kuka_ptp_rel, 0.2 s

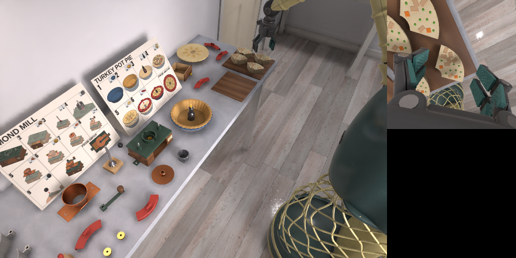R joints 145 21 -8 95 -17 -48 36, 751 -480 953, 0 0 -100, -70 -72 0, 88. Torso joints 555. Base. Camera 314 902 1822, 37 -55 -75, -83 -56 0

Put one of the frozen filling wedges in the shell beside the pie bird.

PTP_REL {A1 -0.01, A2 0.27, A3 -0.17, A4 -0.15, A5 0.00, A6 -0.05, A7 -0.19}
GRIP(93.2)
